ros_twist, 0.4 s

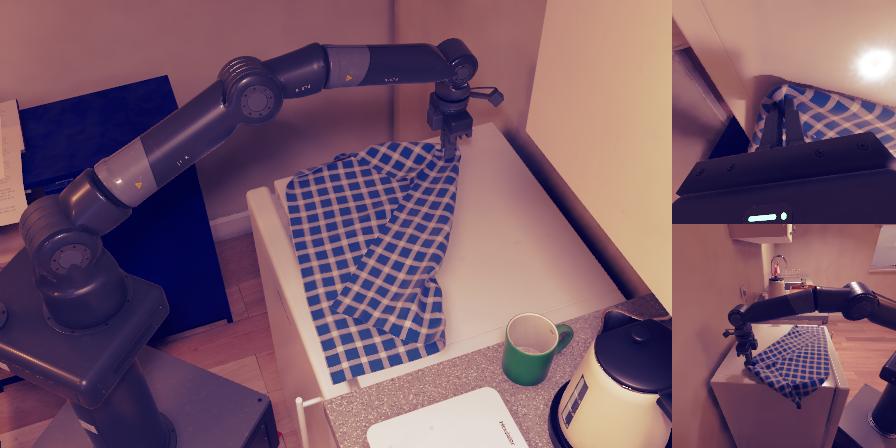R 643 -510 888, -2 0 -100, -71 -71 1, 6. Camera -564 -896 2038, 59 33 -74, 44 -90 -5

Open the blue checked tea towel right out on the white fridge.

twist: {linear: {x: 0.006, y: -0.003, z: -0.013}, angular: {x: 0.00, y: -0.01, z: 0.00}}
gripper: {position: 0.004}
